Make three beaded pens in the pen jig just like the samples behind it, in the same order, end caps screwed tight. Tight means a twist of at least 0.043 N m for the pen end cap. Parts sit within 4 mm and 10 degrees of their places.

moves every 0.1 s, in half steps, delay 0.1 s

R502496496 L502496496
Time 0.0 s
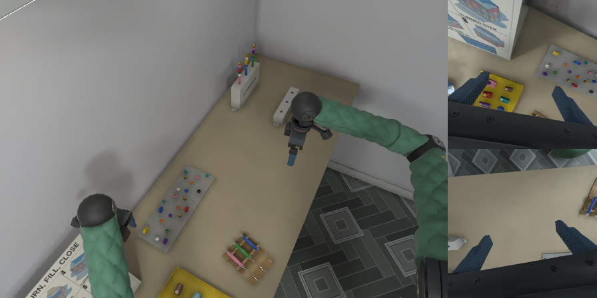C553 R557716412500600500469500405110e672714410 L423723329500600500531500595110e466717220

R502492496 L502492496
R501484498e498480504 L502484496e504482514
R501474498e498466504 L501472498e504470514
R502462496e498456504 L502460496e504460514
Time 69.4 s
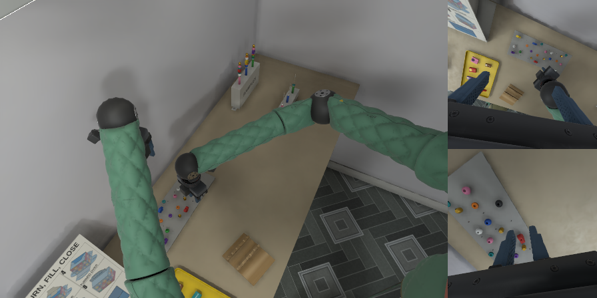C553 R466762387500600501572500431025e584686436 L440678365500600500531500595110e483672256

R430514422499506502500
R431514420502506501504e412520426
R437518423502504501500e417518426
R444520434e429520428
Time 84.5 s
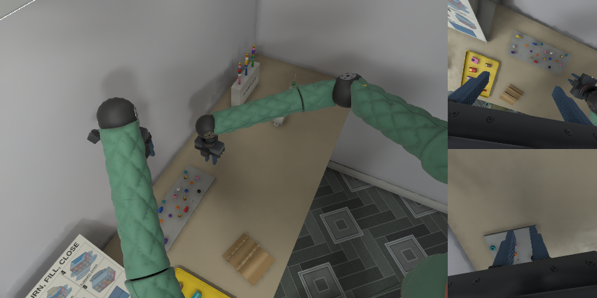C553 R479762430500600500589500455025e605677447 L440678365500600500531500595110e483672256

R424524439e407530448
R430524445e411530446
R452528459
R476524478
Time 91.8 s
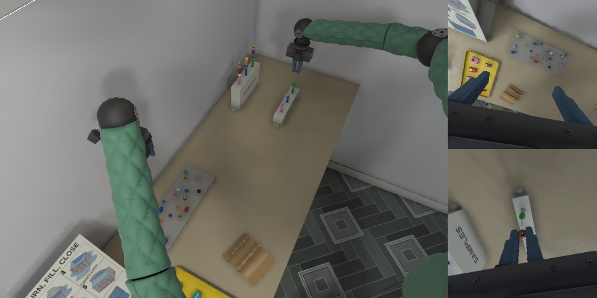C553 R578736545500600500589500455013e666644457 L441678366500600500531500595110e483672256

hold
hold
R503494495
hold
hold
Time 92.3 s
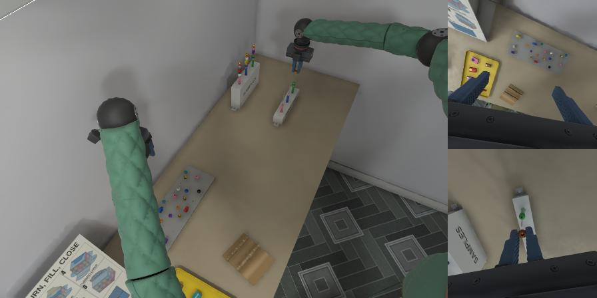C553 R578736544500600500589500455013e666644457 L441678365500600500531500595110e483672256

hold
R505506503
R507516508
R506512506
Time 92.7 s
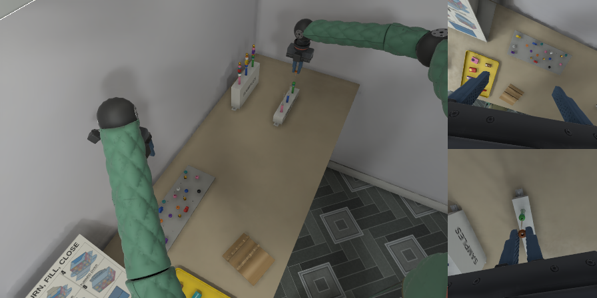C553 R579737545500600500589500455013e666644457 L441678365500600500531500595110e483672256

hold
hold
hold
hold
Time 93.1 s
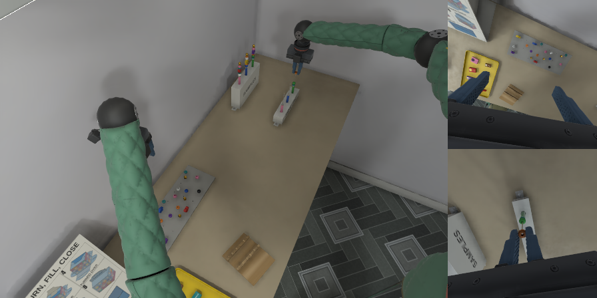C553 R579739546500600500589500455013e665645457 L441678366500600500531500595110e483672256

hold
hold
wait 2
R500498496
R500500496
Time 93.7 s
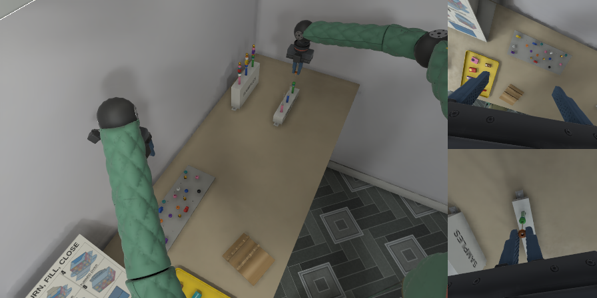C553 R579739546500600500589500455013e665645457 L441678366500600500531500595110e483672256

R498504495
R498504495
R500504496
R502504496
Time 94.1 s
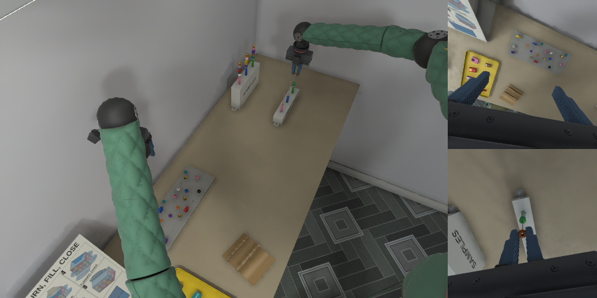C553 R578740545500600500589500455013e664646457 L440678365500600500531500595110e483672256

R504512497
R505520498
R504530497
R502536496
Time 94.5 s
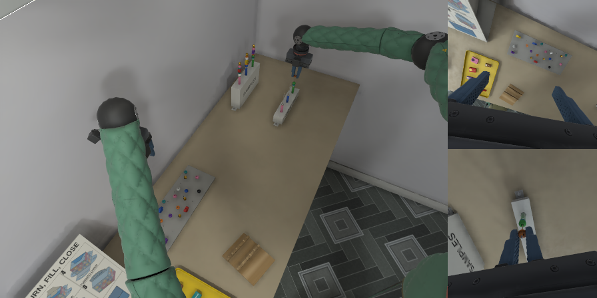C553 R579745546500600500589500455013e663647457 L441678365500600500531500595110e483672256

R500532496
R502522496
R504510497502500501500
hold
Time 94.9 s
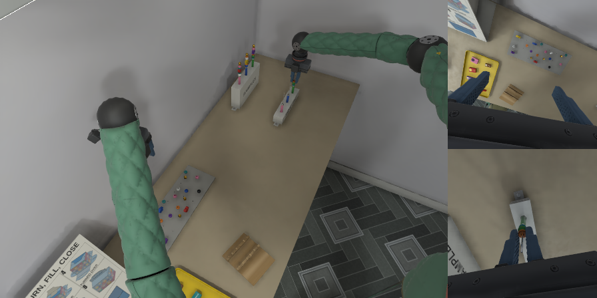C553 R579752545500600500589500455013e661650457 L440678366500600500531500595110e483672256

hold
hold
hold
hold
hold
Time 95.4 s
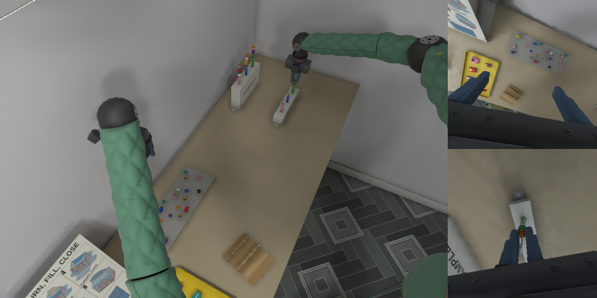C553 R579752546500600500589501455013e661650457 L440678366500600500531500595110e483672256

R499494497
hold
R501496498
hold
hold
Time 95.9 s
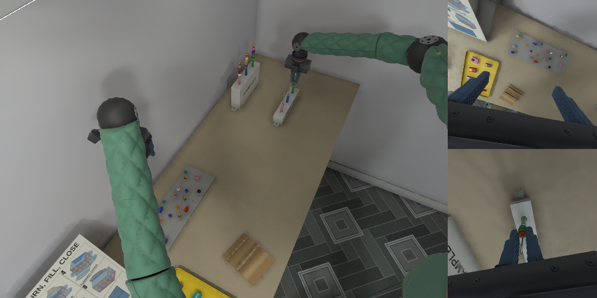C553 R579752546500600500589501455013e661650457 L441678365500600500531500595110e483672256

hold
R502494496500500500510
hold
hold
hold
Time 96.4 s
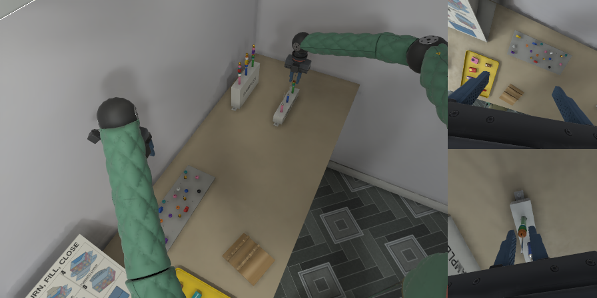C553 R579752546500600500589500455023e661650457 L441678366500600500531500595110e483672256

R501486498
R502470496
R502446496
R502422496
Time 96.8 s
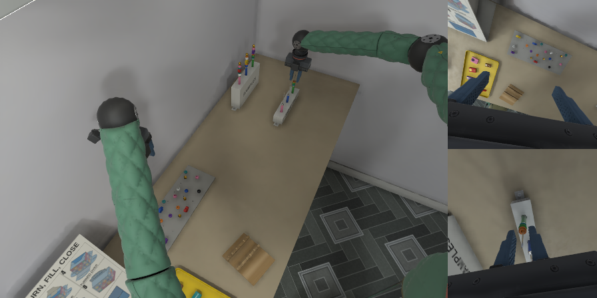C553 R579748546500600500589500455023e662649457 L440678366500600500531500595110e483672256

R509422475
R519446440
R515470413
R496490401
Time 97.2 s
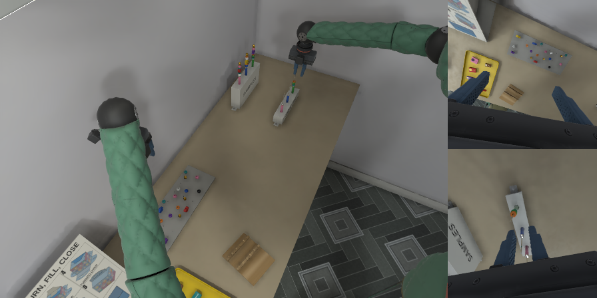C553 R581735537500600501589501455023e671641456 L441678365500600500531500595110e483672256

R479500396
R467502396
R462502398
R459504399
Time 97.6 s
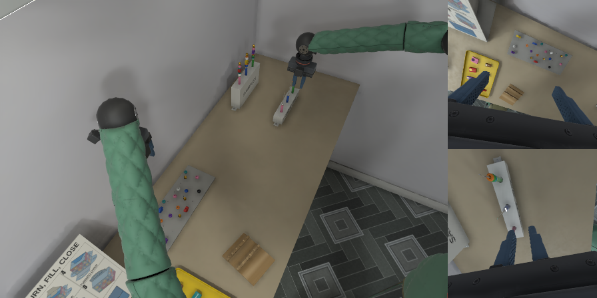C553 R576735515500600501589501455023e679635455 L440678365500600500531500595110e483672256

R455504401
R449506405
R442510408499500502503
R437512410
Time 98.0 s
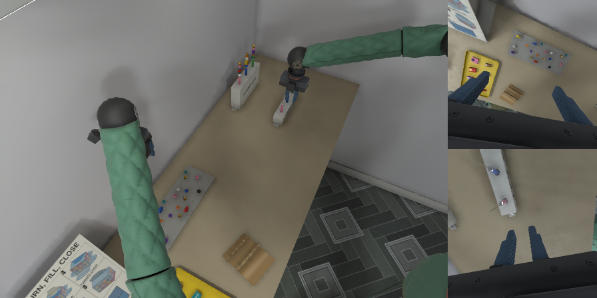C553 R565737495500600501589501455023e679635455 L441678365500600500531500595110e483672256

R437512414
R436512416498500499496
R435514418e435546511
R433514417
